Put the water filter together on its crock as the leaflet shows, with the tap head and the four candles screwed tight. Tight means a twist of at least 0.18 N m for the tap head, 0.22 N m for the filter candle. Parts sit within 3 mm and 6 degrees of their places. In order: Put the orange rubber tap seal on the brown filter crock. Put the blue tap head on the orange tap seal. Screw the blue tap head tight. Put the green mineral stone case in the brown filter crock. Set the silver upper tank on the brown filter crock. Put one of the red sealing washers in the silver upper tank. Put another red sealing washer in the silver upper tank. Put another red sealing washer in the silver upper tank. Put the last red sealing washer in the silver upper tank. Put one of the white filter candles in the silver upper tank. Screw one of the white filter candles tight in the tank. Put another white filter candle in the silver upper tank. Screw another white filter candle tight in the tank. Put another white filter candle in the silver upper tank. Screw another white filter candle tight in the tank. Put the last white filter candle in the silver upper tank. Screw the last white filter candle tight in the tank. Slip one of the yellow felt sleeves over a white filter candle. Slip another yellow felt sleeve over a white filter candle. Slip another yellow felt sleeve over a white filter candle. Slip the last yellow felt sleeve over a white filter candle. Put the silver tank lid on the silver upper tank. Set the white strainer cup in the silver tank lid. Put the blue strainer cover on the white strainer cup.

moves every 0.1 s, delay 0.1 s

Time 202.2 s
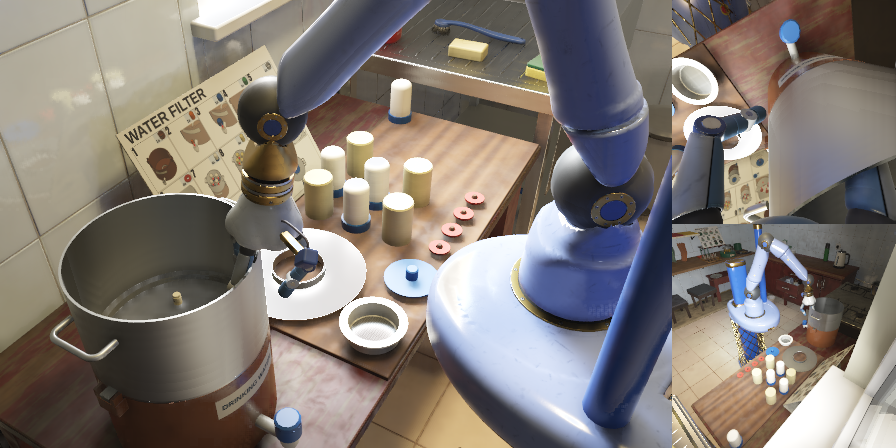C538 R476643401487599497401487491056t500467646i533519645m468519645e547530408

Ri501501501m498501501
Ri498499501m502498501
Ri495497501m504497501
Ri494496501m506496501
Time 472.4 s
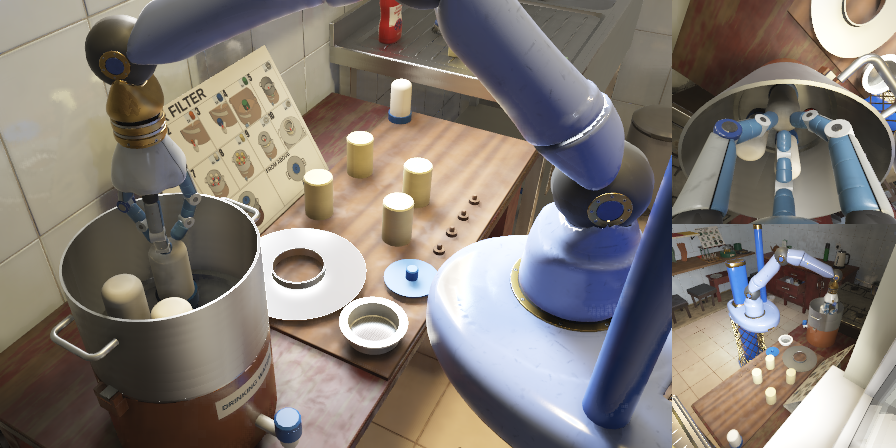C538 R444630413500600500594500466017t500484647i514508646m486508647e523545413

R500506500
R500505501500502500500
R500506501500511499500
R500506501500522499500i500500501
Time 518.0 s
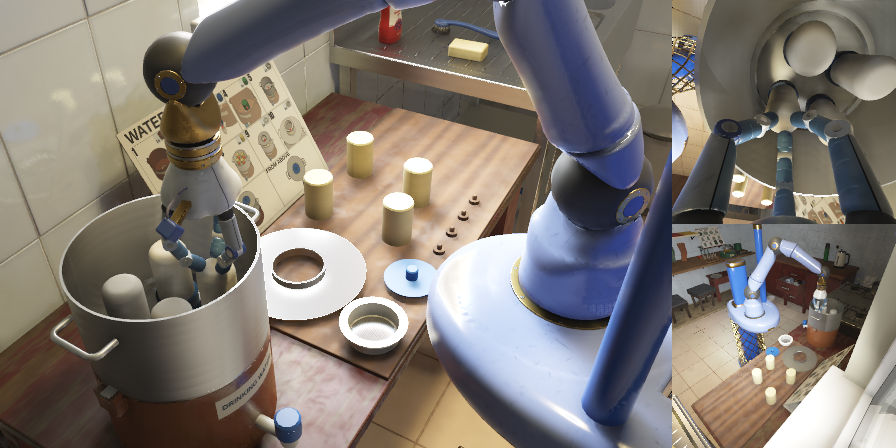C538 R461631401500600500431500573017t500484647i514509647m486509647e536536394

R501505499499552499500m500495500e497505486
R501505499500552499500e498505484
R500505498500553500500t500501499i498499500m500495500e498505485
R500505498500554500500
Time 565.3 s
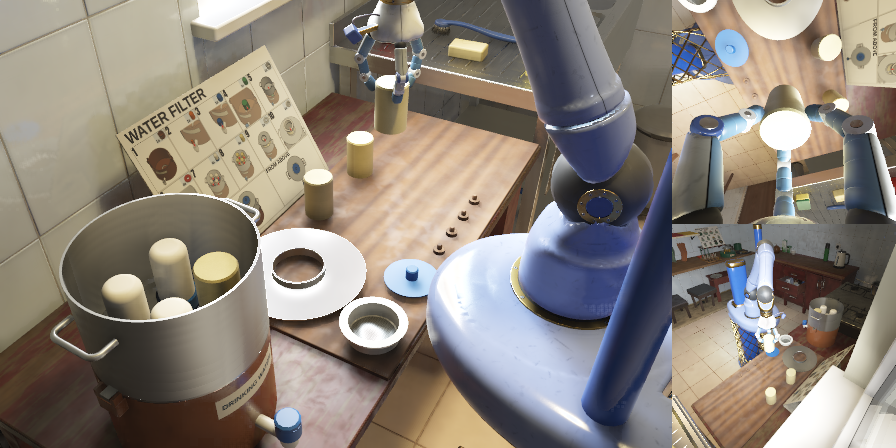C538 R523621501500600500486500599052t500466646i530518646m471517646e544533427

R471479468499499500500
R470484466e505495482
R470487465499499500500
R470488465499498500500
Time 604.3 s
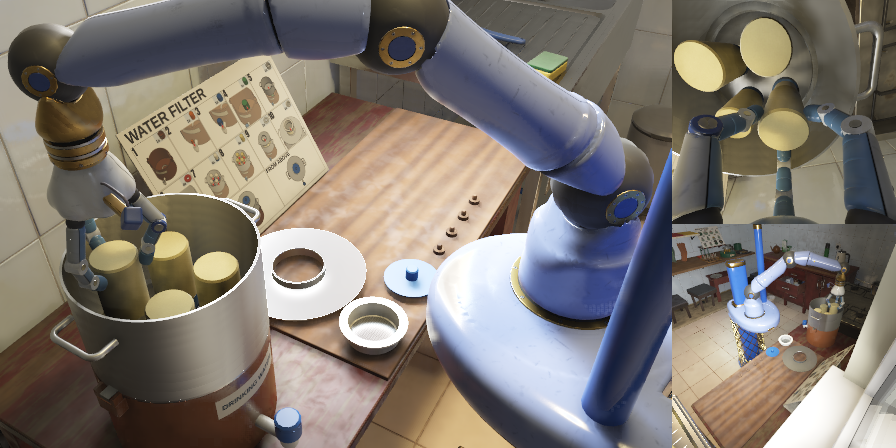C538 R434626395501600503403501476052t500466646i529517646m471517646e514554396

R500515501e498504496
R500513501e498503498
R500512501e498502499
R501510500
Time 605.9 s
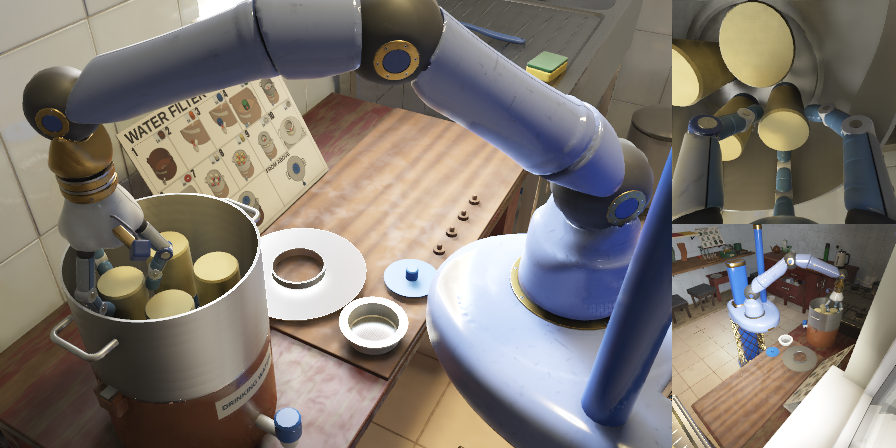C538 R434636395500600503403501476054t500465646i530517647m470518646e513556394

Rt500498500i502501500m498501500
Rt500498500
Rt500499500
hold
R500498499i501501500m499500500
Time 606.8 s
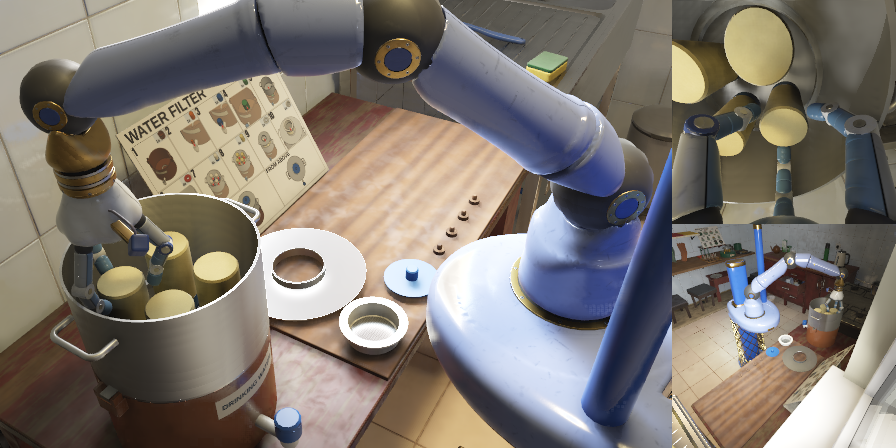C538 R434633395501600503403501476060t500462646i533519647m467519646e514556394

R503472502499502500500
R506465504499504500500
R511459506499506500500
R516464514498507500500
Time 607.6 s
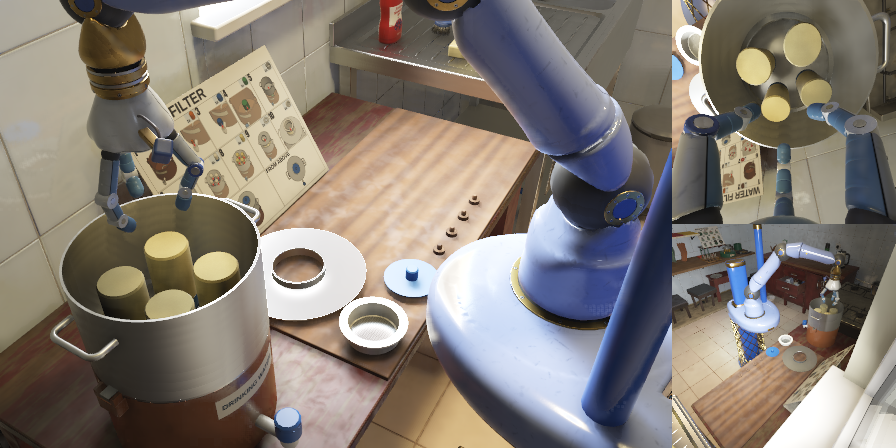C538 R446611407500600500400500491060t500462646i533519647m467519646e525543400

R526501539500506500500
R527501540500506500500
R529501538501507499500e517489507
R528501537501507499500
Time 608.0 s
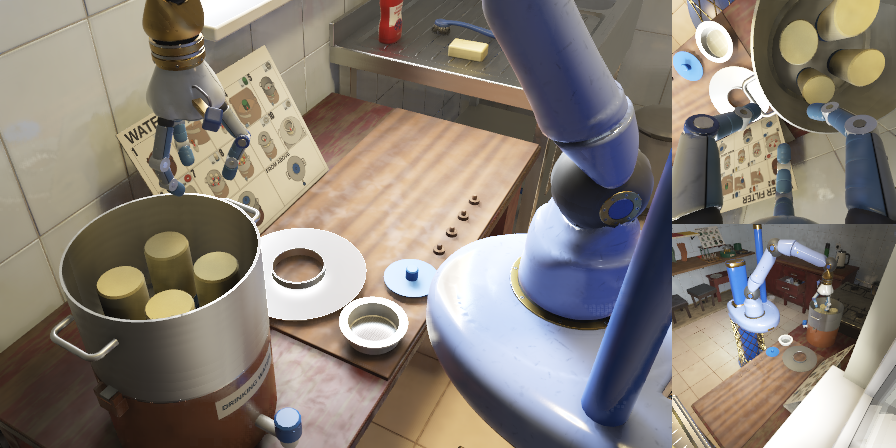C538 R458612425500600500400500501060t500462646i533519647m467519646e535536406

R526501539500506499500
R525500540500506499500
R525500539500507499500
R526503537501507500500
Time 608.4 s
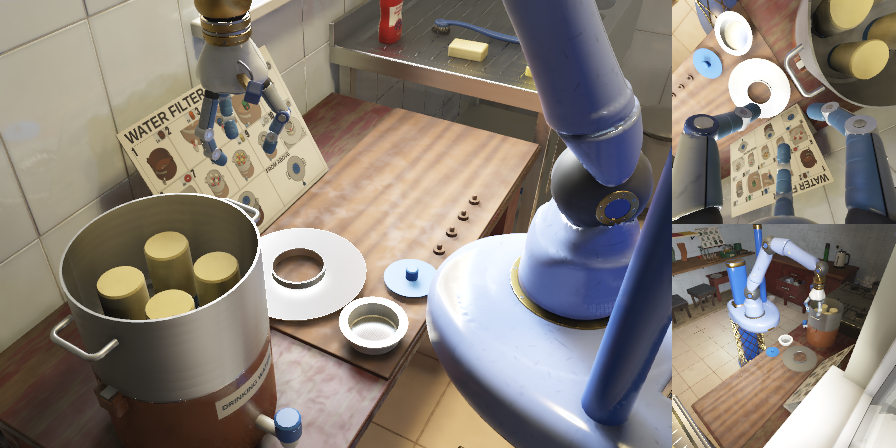C538 R469613442500600500401500511060t500462646i533519647m467519646e541532410

R526509536501507500500
R524517533500507499500
R519524528500506499500
R513530521501506500500
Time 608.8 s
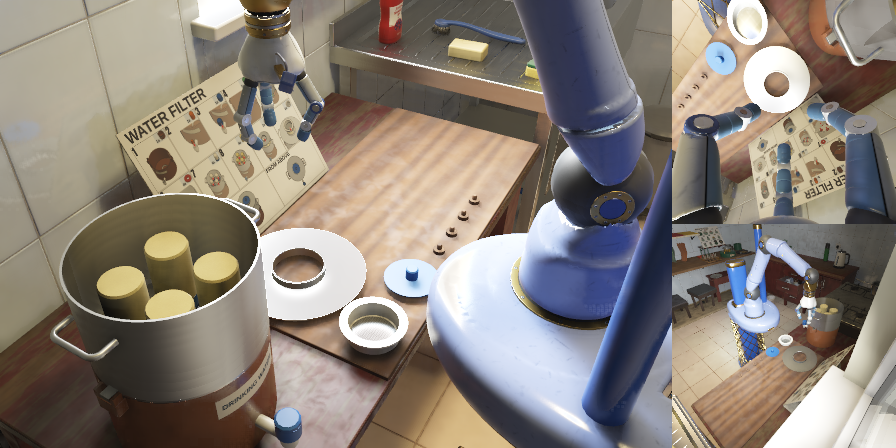C538 R480618457501600499402501522060t500462646i533519647m467519646e544531415

R509534516501506500500
R505537511500505500500e484509504
R502539507500504500500
R500538504501504500500
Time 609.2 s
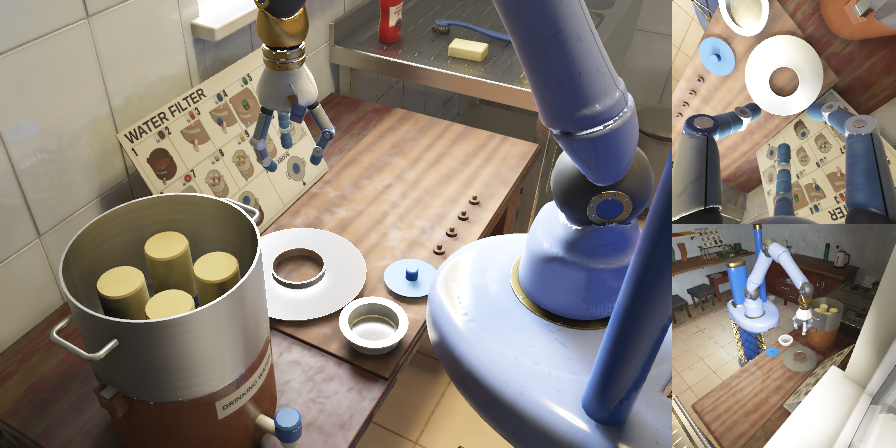C538 R483634464501600499404501529060t500462646i533519647m467519646e539534418

R500536502501504500500
R500537501500504501500
R500536500500503501500
R500537500500503501500
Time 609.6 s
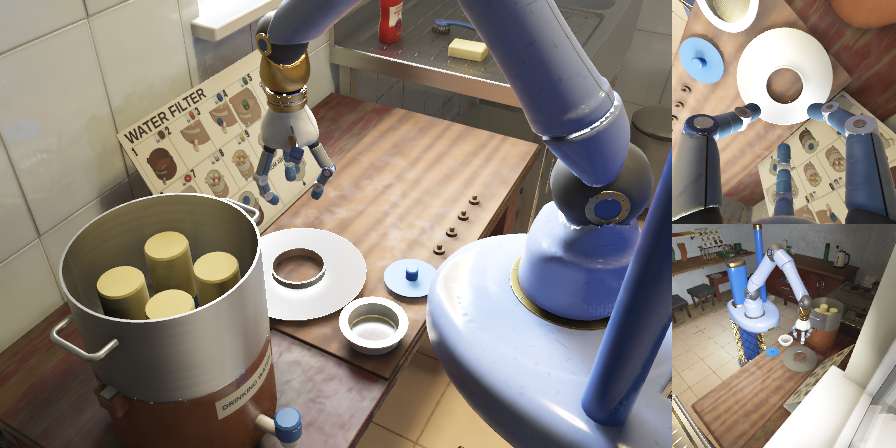C538 R483650465501600500406501535060t500462646i533519647m467519646e531539420

R501537501500503500500
R501534502501503500500
R499528501
R500523500500501501500
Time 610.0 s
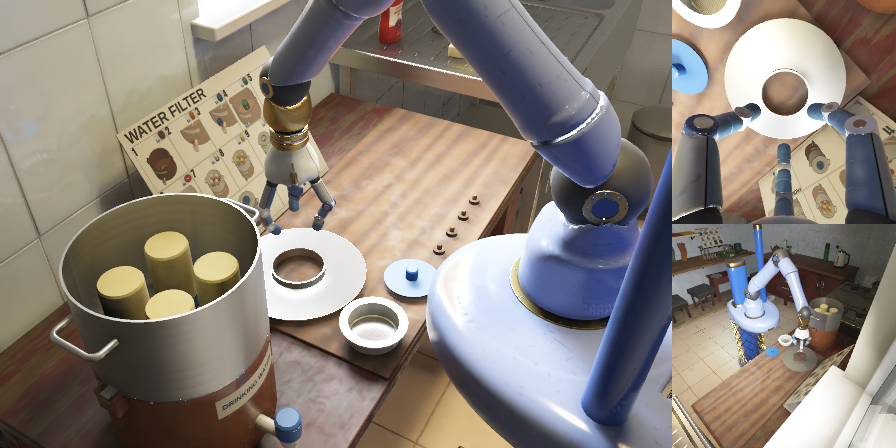C538 R483666465501600500408501539060t500462646i533519647m467519646e524546424

R501521500
R502519500
R501517499e491509502
R501513499
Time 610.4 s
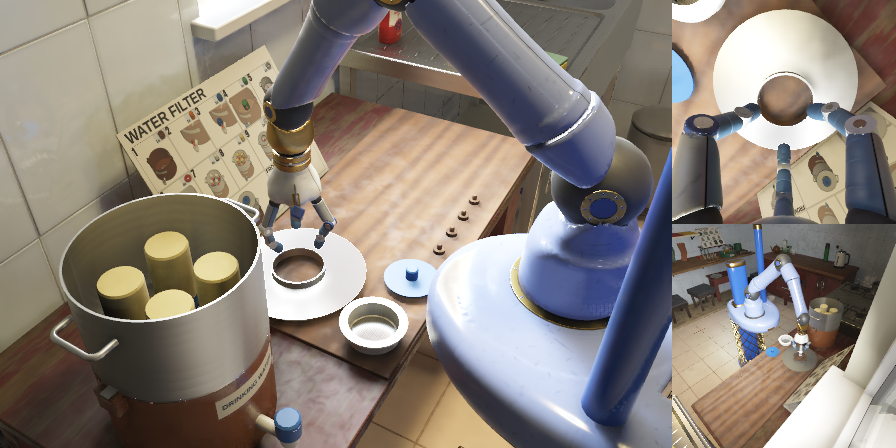C538 R483675465501600500408501540060t500462646i533519647m467519646e520551427

R501508499
R501504499
hold
R500500500
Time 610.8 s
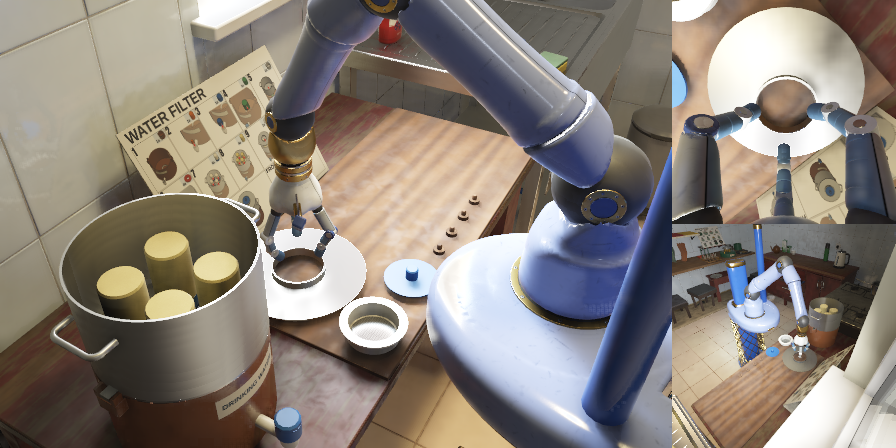C538 R484679465501600500408501540060t500462646i533519647m467519646e517553427

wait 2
R500500500t500494500i505503500m495503500
R500501500t500488500i510506500m490506500
R499503500t500484500i514508500m486508500
R499504501t500483500i516509500m484509500
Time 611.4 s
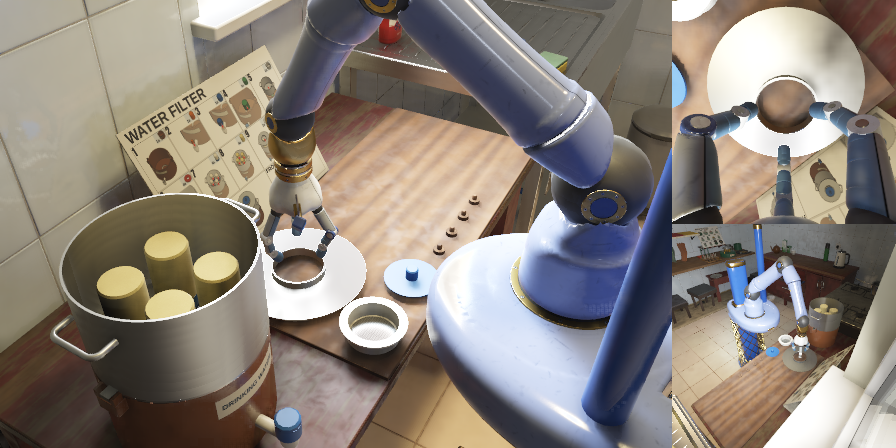C538 R484679465501600500408501540070t500456646i537522647m463521646e517553427

R499506501t500486500i513507500m487508500
R499507501t500492500m492505500
R498507500
R498507500
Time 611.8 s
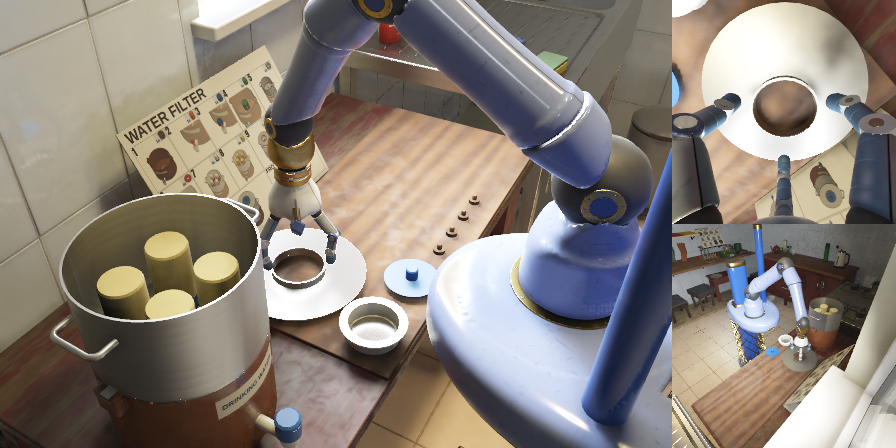C538 R483682465501600500408501539107t500438646i553531647m447531647e516555428

R500508500
R501509500
R501509500
R500509500
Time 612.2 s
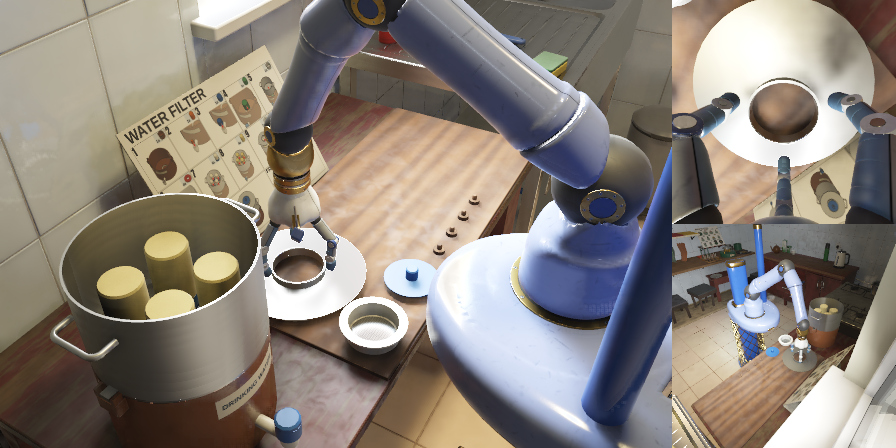C538 R483685465501600500408501540109t500437646i554531647m446531647e514557429

R500509500
R500507500
R500505500
R500503500
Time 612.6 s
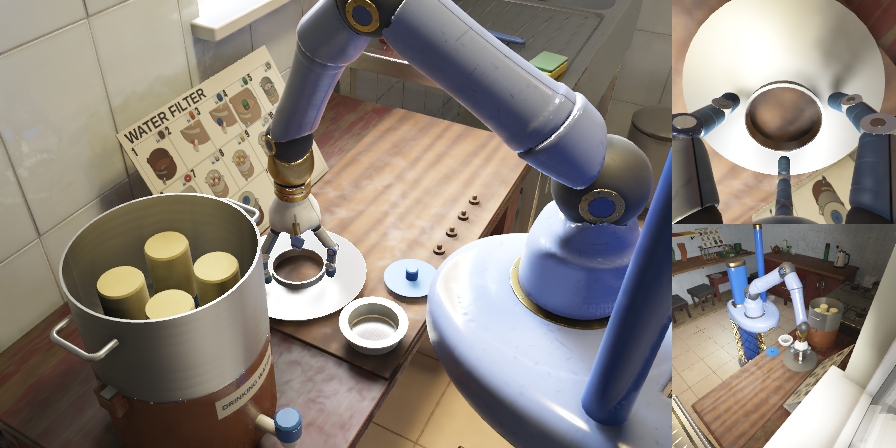C538 R483689465501600500408501540109t500437646i554531647m446531647e513560431

R500502500
R500501500
hold
hold
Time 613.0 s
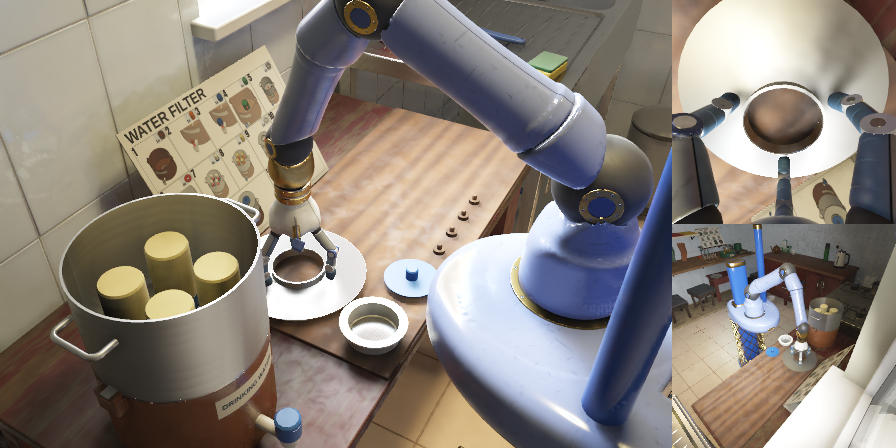C538 R483690465501600500408501540109t500437646i554531647m446531647e513560431

Rt500508500i497498500m504498500
hold
Rt500506500i497498500m504497500
Rt500498500i496498500m504497500
Rt500496500m504497500
Rt500496500i496498500m504498500
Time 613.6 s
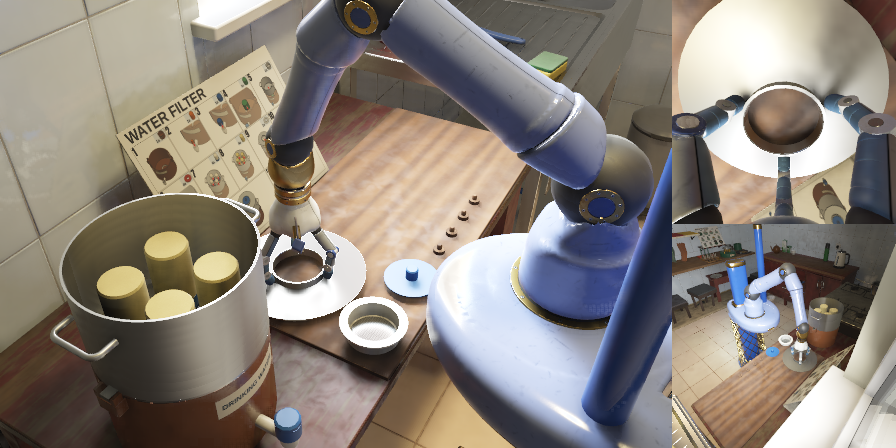C538 R483690465501600500408501540098t500442647i550529647m451528647e513560431

Ri496498500m504498500
Ri496498500m504498500
Rt500505500i497498500
Rt500512500i489494499m512494499
Rt500519499i479488497m521488497
Rt500522498i472484495m528484494
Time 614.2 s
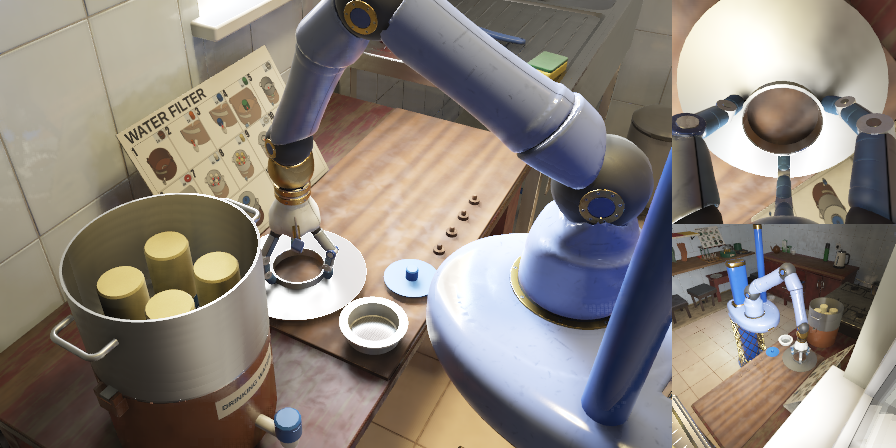C538 R482690465501600500408501540093t500443647i547527647m454526647e513560431

hold
hold
Ri474485495
Rm527485494
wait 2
R500499500
R501498500
R501496500
R501494501
R501493501
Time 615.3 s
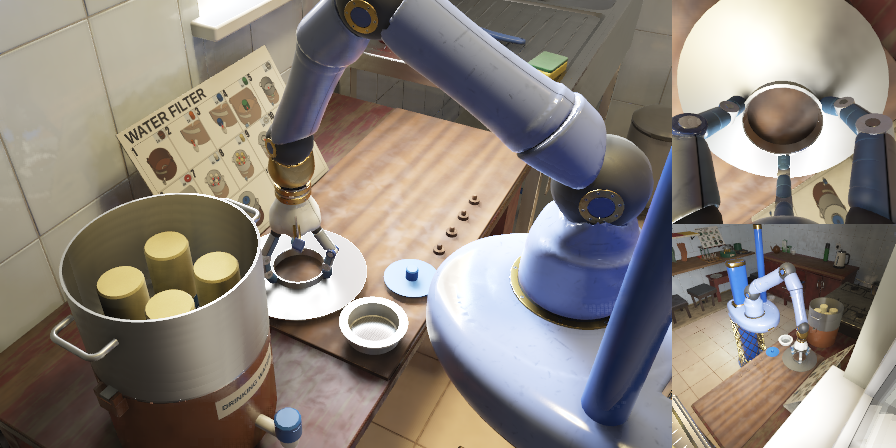C538 R483690465501600500408501540091t500445647i546527647m455526647e513560431

R501491501
R501489501
R501488502
R501487502
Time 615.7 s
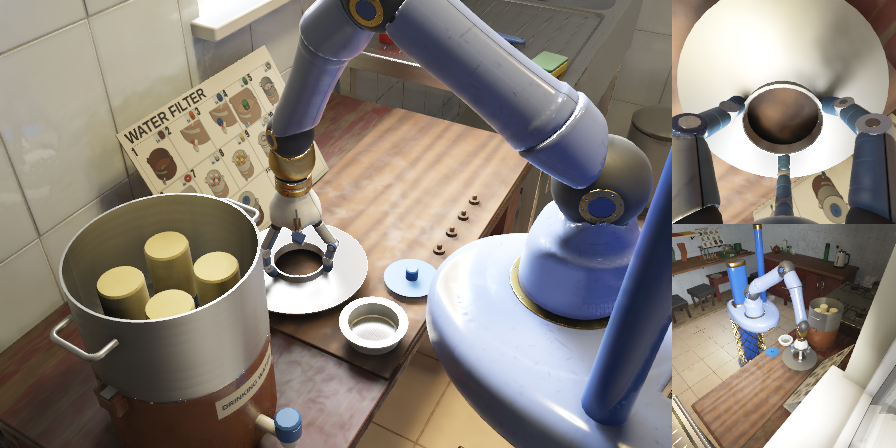C538 R483686465500600500408500539091t500445647i546527647m455526647e514558430

R501488501
R501489501
R501491501
R501494501
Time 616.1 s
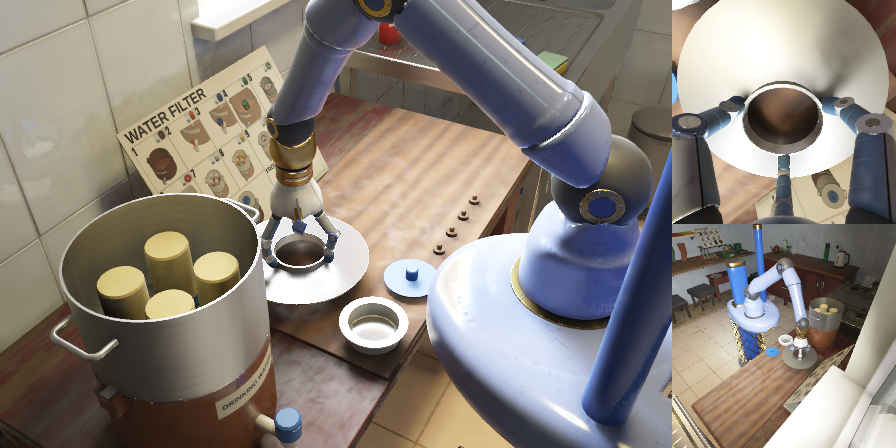C538 R484681466500600500408500540091t500445647i546527647m455526647e517555429

Rm527486494
hold
hold
R501494501
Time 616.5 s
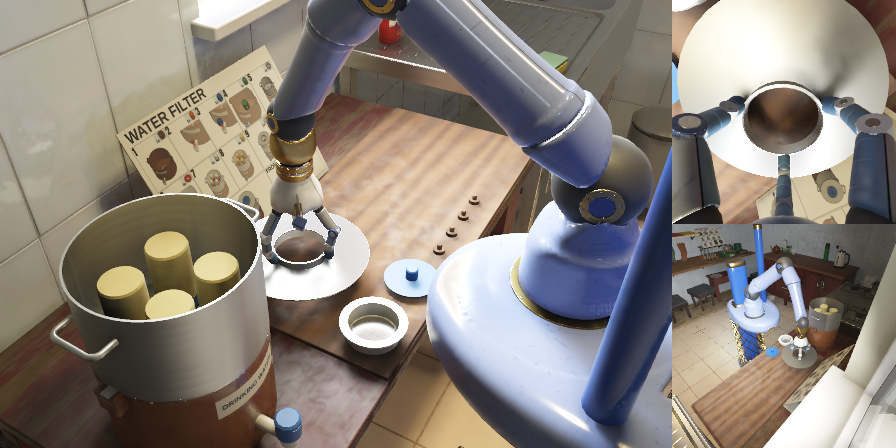C538 R484680466501600500408501540091t500445647i546527647m455526647e517554429

R503489502
R505481502
R507474502
R508467503500499499500
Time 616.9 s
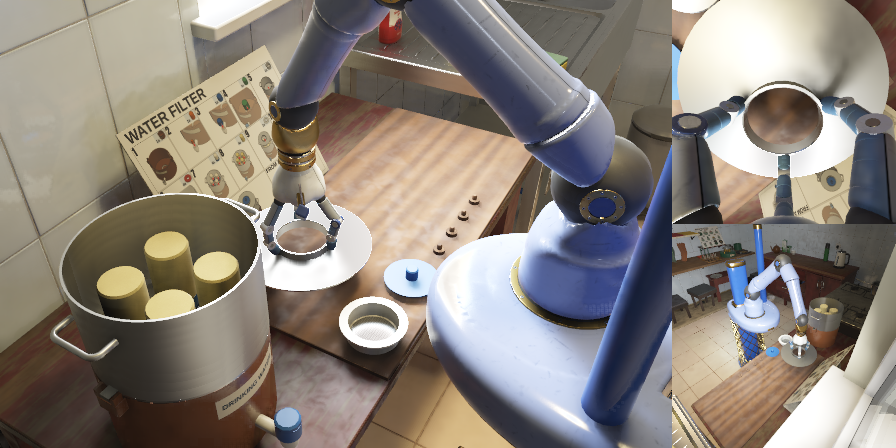C538 R485674467500600500408500540091t500445647i546527647m455526647e520551428

R509462504
R508460504500499500500
R507460503
R505460502e518485489
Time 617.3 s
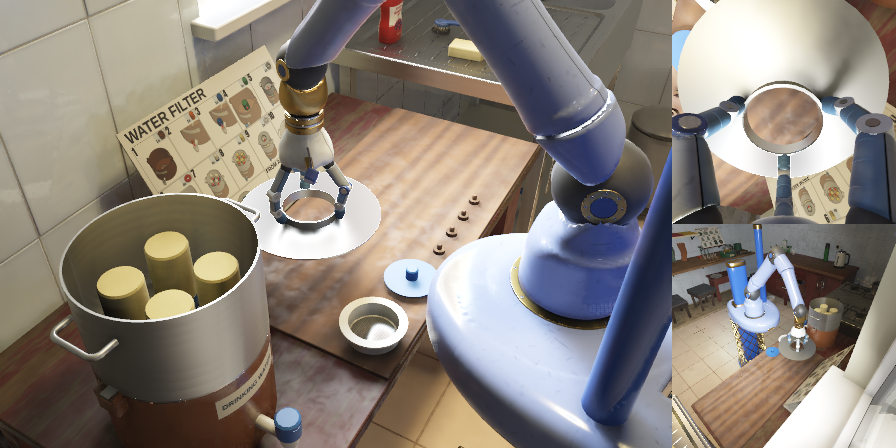C538 R489658469500600500408500538091t500445647i546527647m456526647e528542425

R502461500500499499500
R500460499
R500459499500499500500
R501459499
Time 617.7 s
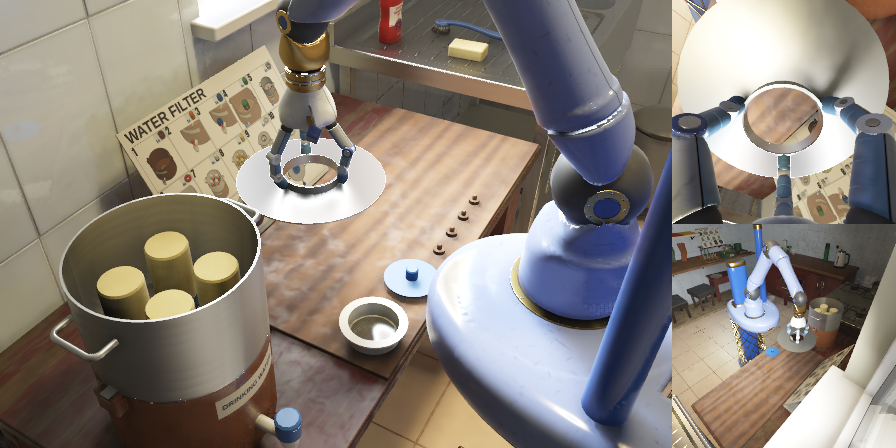C538 R490640469500600500407500537091t500445647i546527647m456526647e537535420

R501460499500499499500
R499461497499499499500
R497462494499499500500
R494465490500499500500
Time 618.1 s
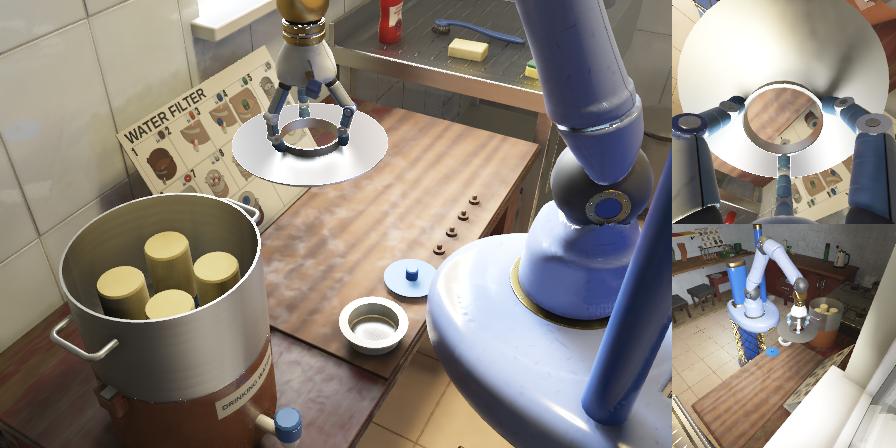C538 R490623468501600500407501536090t500445647i546527647m456526647e545531418

R490470485
R485477478500499500500
R482483472500498500500
R482492469
